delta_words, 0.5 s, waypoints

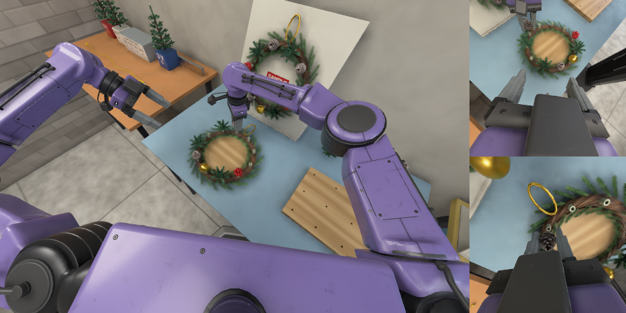R 8 494 453, 0 100 -1, 29 -1 -96, 33. L -239 365 380, 70 71 -7, -10 -1 -100, 84. Base. Camera 571, 0 86 52, 100 0 0

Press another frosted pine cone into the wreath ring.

R right 5 down 6 near 2 close 8 L right 0 B500500500
